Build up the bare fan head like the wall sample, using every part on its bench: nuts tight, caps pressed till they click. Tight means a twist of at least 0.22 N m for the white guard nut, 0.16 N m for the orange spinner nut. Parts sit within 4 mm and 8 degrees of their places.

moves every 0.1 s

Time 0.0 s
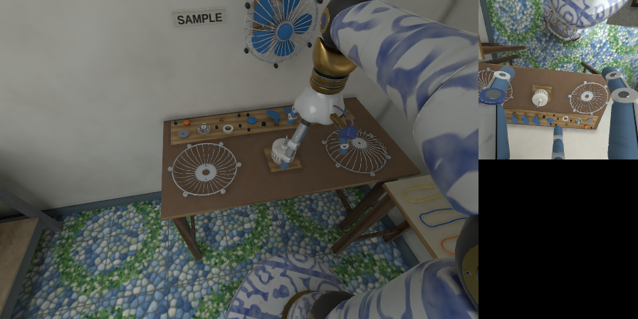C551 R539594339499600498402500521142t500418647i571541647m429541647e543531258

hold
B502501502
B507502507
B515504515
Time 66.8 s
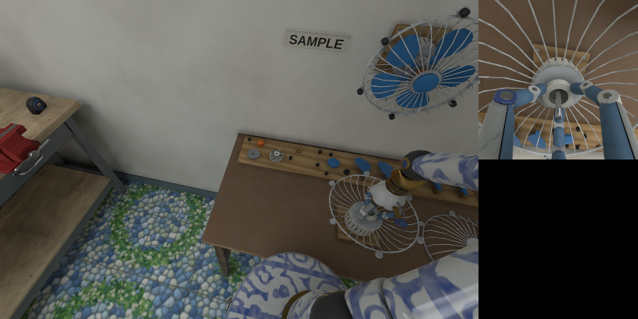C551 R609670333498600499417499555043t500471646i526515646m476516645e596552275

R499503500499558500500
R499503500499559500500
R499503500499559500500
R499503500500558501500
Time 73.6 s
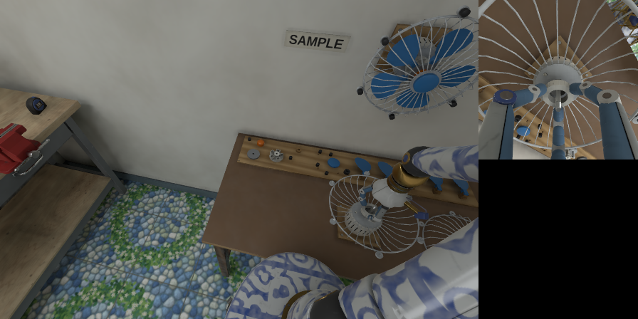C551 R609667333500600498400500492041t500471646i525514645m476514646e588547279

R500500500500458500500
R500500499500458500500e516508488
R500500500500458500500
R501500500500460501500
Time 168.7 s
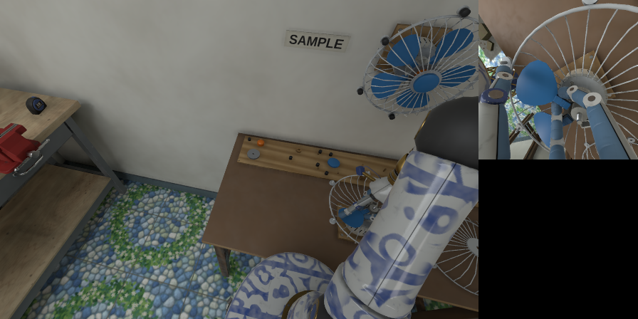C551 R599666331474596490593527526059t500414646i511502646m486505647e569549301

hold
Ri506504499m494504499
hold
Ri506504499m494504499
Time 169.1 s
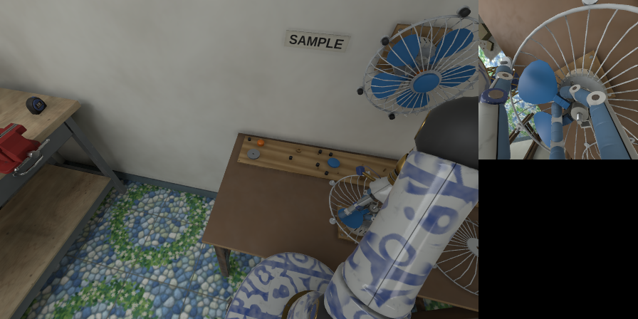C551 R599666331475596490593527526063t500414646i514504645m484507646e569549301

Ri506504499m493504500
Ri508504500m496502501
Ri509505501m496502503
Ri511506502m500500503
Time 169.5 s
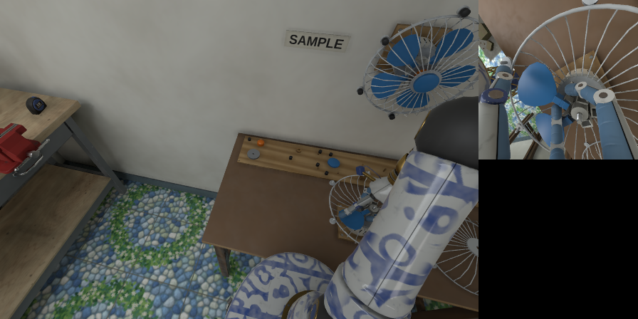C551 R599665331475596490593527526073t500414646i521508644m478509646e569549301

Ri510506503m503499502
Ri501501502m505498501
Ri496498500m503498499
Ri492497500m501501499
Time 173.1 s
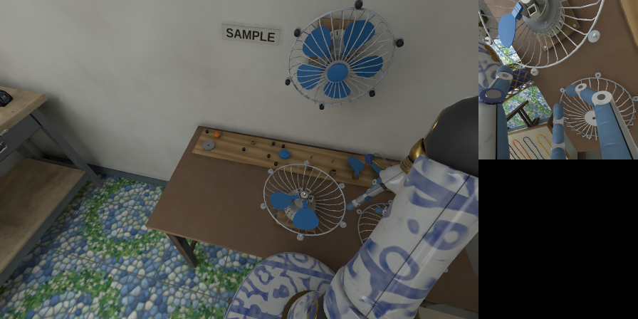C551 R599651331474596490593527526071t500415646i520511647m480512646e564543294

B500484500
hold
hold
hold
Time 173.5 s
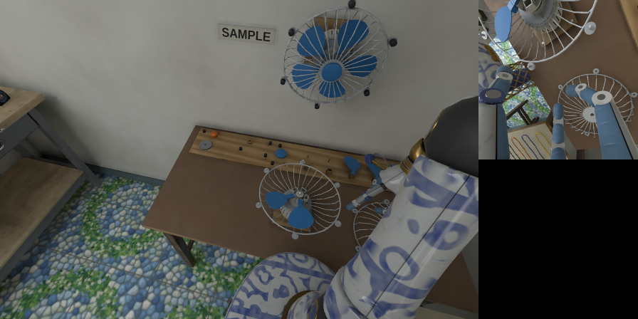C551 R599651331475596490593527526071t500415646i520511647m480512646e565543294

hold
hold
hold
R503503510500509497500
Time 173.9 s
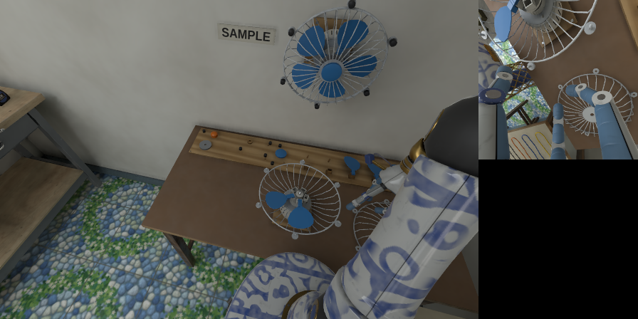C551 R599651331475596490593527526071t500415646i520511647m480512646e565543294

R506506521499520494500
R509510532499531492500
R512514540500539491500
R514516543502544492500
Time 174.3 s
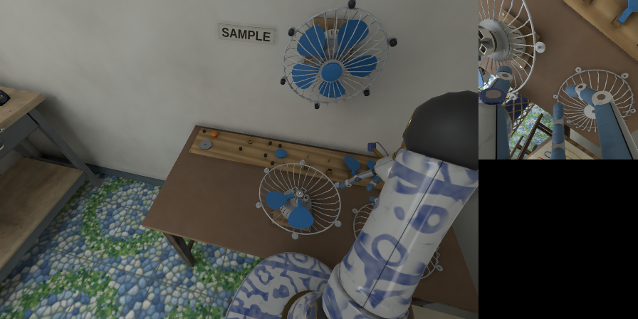C551 R604656346483599499596516477071t500415646i520511647m480512646e565547301

R514518543503546492500
R515520543504546494500
R515522546505546495500
R516524547506546497500
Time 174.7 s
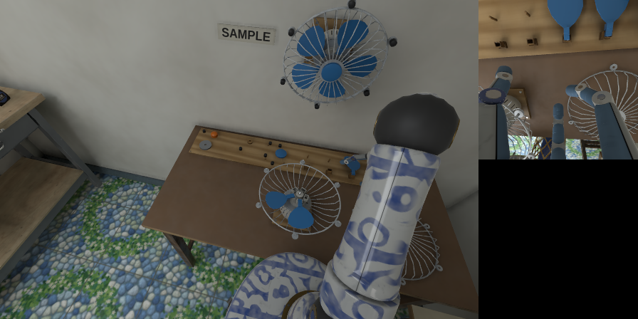C551 R612665365495599511561512422071t500415646i520511647m480512646e563556312

R515525548507546498500
R518527547508546500500
R519528546508544501500
R516527539508538502500
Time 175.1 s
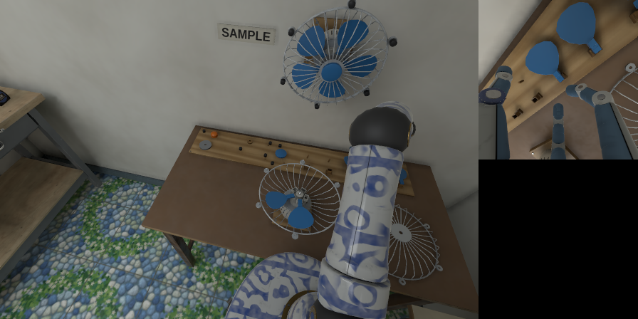C551 R620676385504598520501520402071t500415646i520511647m480512646e564571324

R510524530507530502500
R505521517505518501500
R502517507503507500500
R501510501
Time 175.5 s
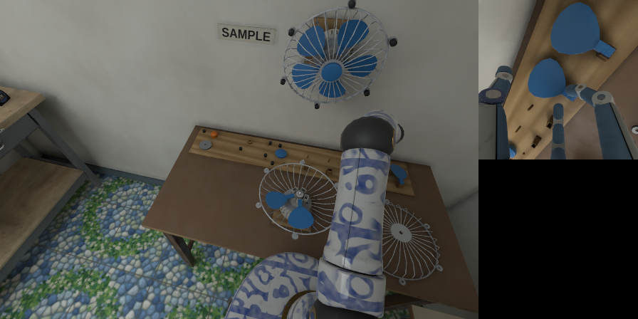C551 R622684391507597524479525406071t500415646i520511647m480512646e564581330

hold
R500500500
hold
R500500500500501500500t500499500
R501502498
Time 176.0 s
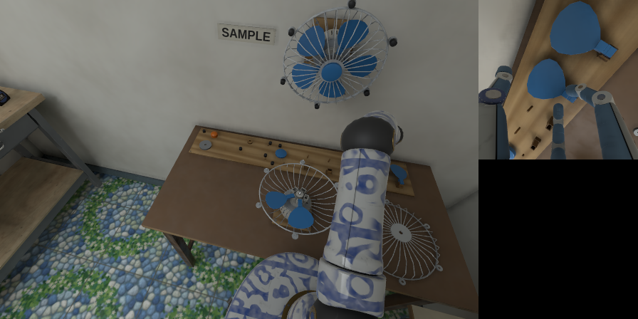C551 R622685391507597525479526406071t500415646i520511647m480512646e565581330

R501505496
R500508496
R500509498
R500508499
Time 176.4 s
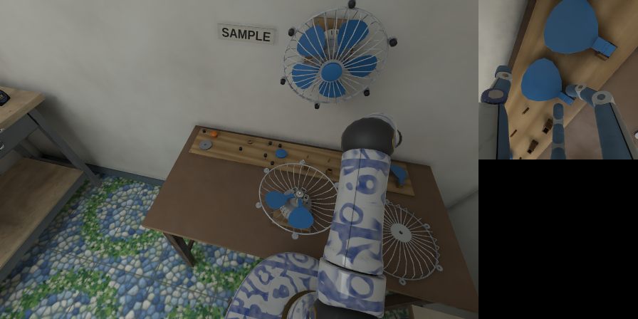C551 R622688390508597524478526406072t500414646i520511647m480512646e565582330

R500507500
hold
hold
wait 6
Ri491495499m508495499
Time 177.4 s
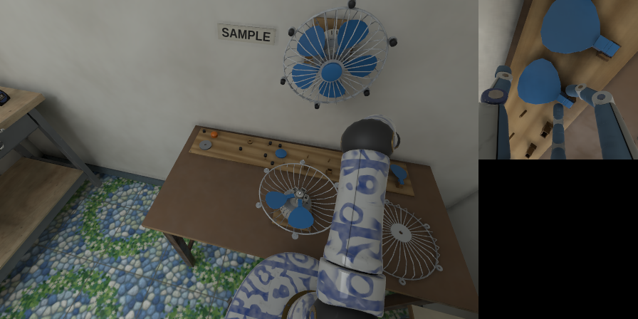C551 R622690390508597524478526406072t500414646i520511647m480512646e566583330

hold
Ri491495498m508495499
Ri490495497m509495498
Ri489495496m510495497
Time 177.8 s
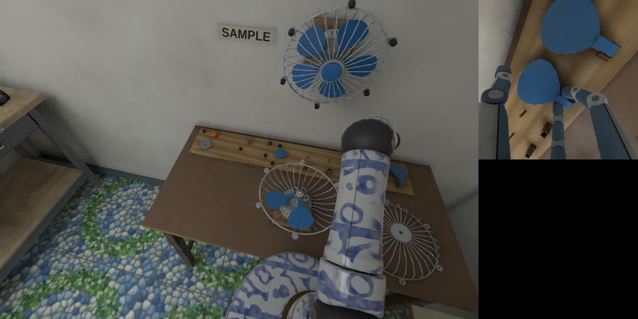C551 R622690390508597524478526406061t500414646i513507646m487507646e566583330

R500500500m510495496
Rm510495496
Rm510496496
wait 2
R500490500
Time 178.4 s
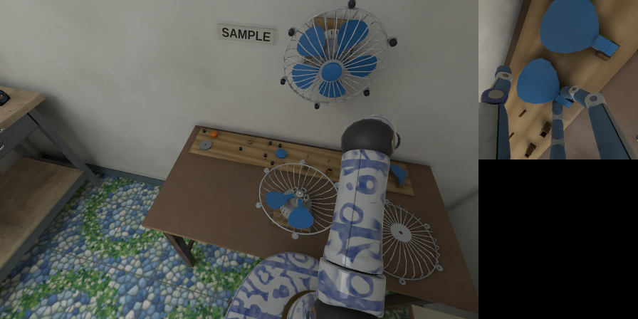C551 R622689390508597524478525406060t500414646i513506647m488505647e566583330

R499480500
R495473498500498500500
R489472495499494500500
R476470491498487501500
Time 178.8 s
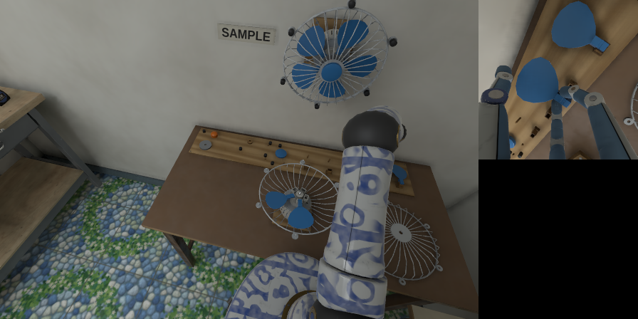C551 R618678388506597524484525405059t500414646i513504647m488504647e563576327

R465469486497482501500
R460466484498479501500
R458464483498478502500
R456465483498480502500
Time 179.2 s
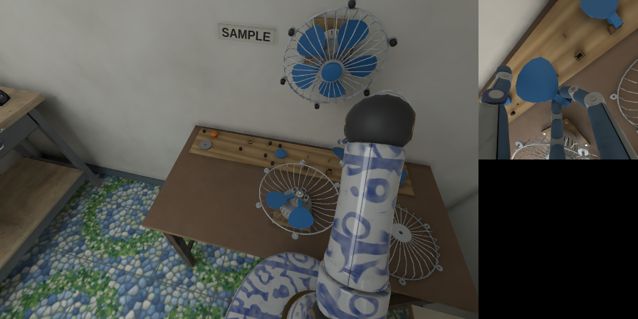C551 R601664382498597523513523404059t500414646i513504647m488504647e556561319

R455469482498481501500
R453475480499482501500
R453481478499483502500
R451488476500484502500
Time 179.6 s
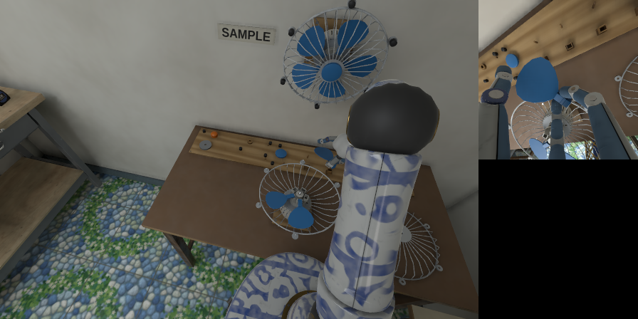C551 R581654373491597521536523410059t500414646i513504647m488504647e548548306

R450495474500483501500
R450500473500483500500
R450501475501483500500
R452500476501483500500
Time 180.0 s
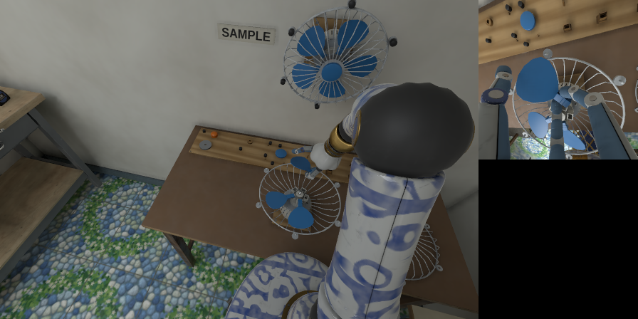C551 R562654363487597521555524420059t500414646i513504647m488504647e543540294

R456499477501484500500
R464503482501488500500
R474510488500492500500
R486514494500495501500
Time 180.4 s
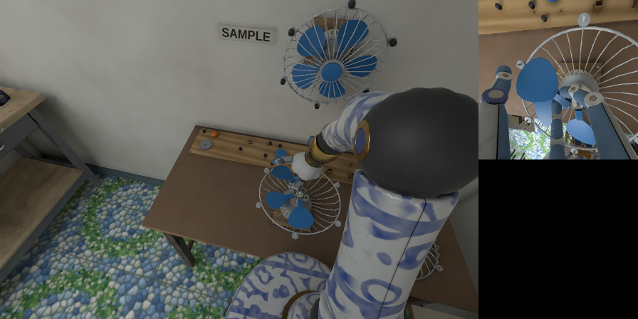C551 R546655356484597520569525432059t500414646i512504647m488504647e540538288

R495514498500498501500
R500509499
hold
hold
hold
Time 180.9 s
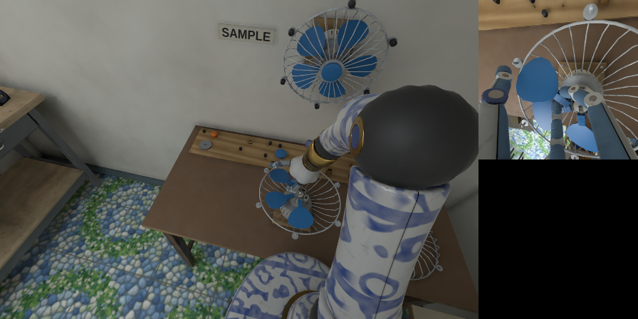C551 R545659355483597519570526433059t500414646i512504647m488504647e540539290

R500490499
R500481499500502500500
R504481500500511501500
R509490503500520503500
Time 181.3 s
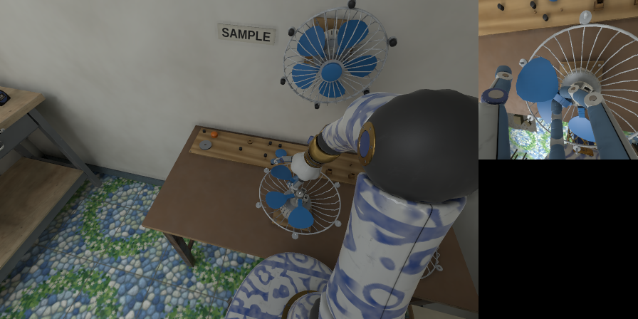C551 R545654355484596521565526429059t500414646i512504647m488504647e540537285

R508503503500518503500
R504512501500511502500
R501516500
R500515500
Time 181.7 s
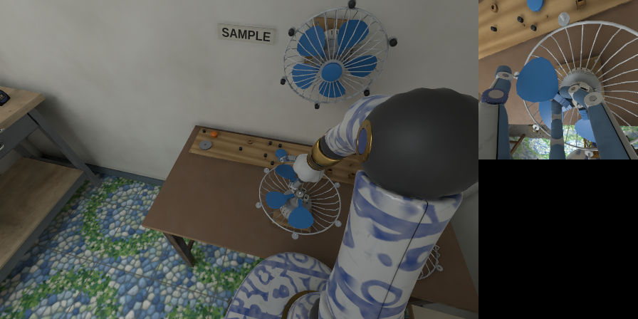C551 R548657356485596523550528418059t500414646i512504647m488504647e540538288

R500509500
hold
hold
R500500500
hold
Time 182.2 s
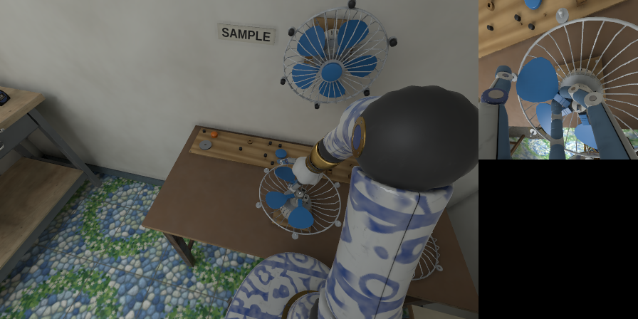C551 R548660356485596523550528418059t500414646i512504647m488504647e540538289

R501500500500501500500
R501500500
R501501501
R501502501
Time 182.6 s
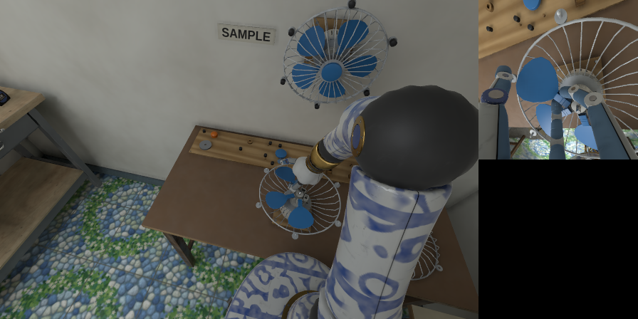C551 R548660356485596524550528418059t500414646i512504647m488504647e540539290

R500504500
R500505499
hold
hold
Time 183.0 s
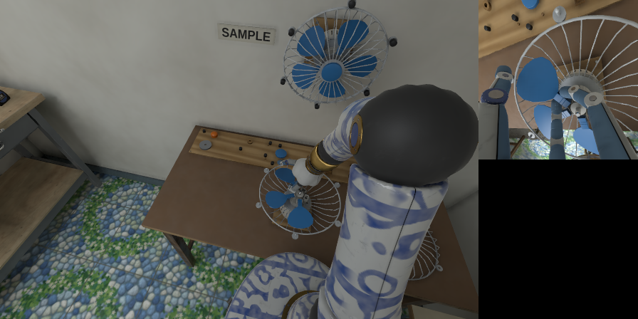C551 R548662356485596524550528418059t500414646i512504647m488504647e541539291

hold
R500503500501501500500
R500506500501501501500
R500507500
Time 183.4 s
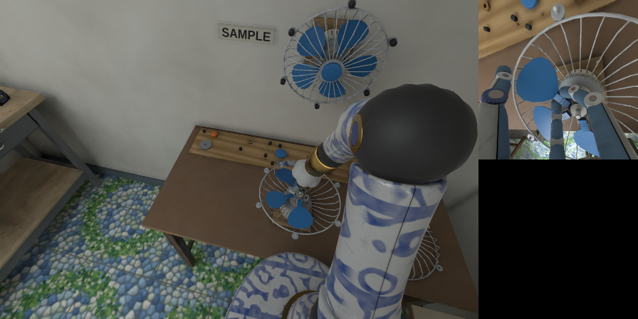C551 R548663356484596524549529418059t500414646i512504647m488503647e541539292

R500505500501499500500
R499503499501496500500
R498500499500493500500
R498500499500491500500
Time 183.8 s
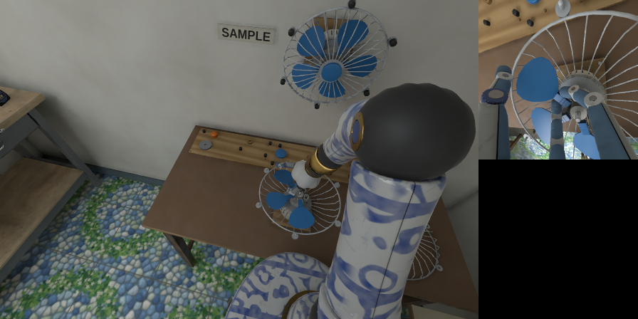C551 R547664356483596524555529422059t500414646i512504647m488503647e542540293

R497500499500490500500
R497500498500490500500
R498500498500491500500
R499500499500494500500
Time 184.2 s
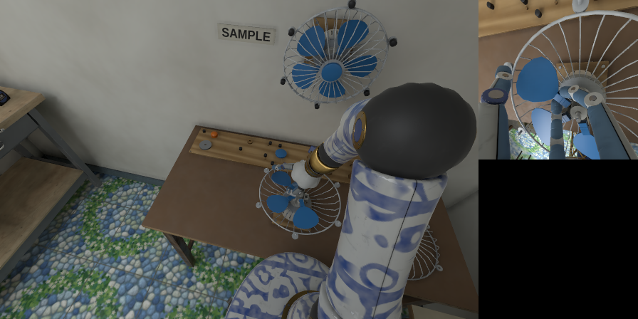C551 R546664355480596522564529429059t500414646i512504647m488503647e543540293

hold
hold
Ri507504500m493504500
Ri506504499m494504499
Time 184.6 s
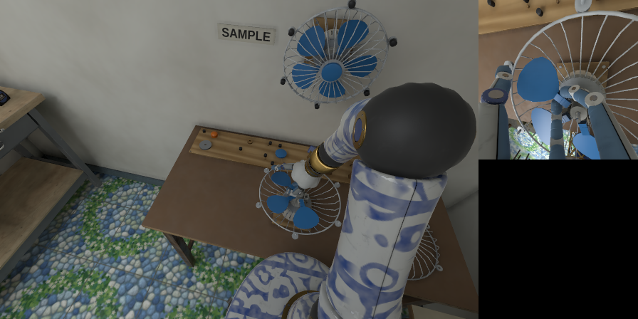C551 R546664355480596521566529430061t500414646i514505646m486504646e543540294

Ri506504499m494504499
Ri507504500m493504500
Ri504503501m496504501
Ri502503501m498503501
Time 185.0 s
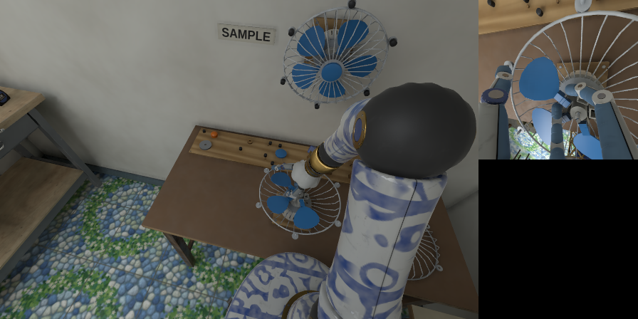C551 R546664355480596521566529430072t500414646i521510646m479509646e543540294

Ri499502501
Rm501503501
Rm502503501
Rm503504501
